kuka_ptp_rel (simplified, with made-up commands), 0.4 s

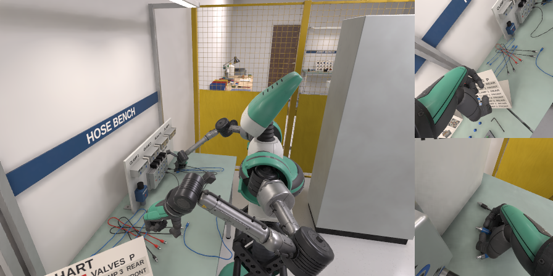R joints 85 45 -122 68 -131 59 -34, 593 -440 -4, 37 1 -93, 4 -100 0, 6, tips 18 32 106, 18 62 108, 7 43 74, -10 40 66, -21 39 59. L joints 103 115 -68 111 114 -88 -23, 290 483 380, 0 0 -100, -91 42 0, 10, tips 17 -29 107, 18 -65 108, 6 -44 74, -10 -40 66, -21 -39 60. Torso joints 334. Base. Camera 77 950 886, 18 -90 -40, -98 -20 -1

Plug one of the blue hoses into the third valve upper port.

R: PTP_REL {A1 0.99, A2 0.77, A3 0.12, A4 1.27, A5 0.03, A6 0.79, A7 -0.38}
R: GRIP(0.4)
R: SET_thumb({thumb_x -0.2, thumb_y 1.0, thumb_z 0.0})
R: SET_index({index_x 0.0, index_y -4.9, index_z -1.0})
L: PTP_REL {A1 0.03, A2 0.10, A3 -0.03, A4 -0.04, A5 0.05, A6 -0.01, A7 -0.12}
L: GRIP(9.7)
